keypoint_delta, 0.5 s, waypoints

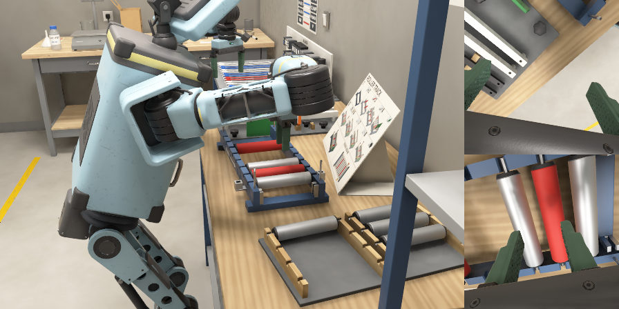R 137 534 1278, 0 100 0, 22 0 -98, 43. L -24 418 1696, 0 100 0, -78 0 -62, 110. Base. Camera 682, -1 41 91, 100 2 0

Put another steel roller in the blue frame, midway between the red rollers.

R623493356493500507502501491 L500500500500500499500500499 B500500500
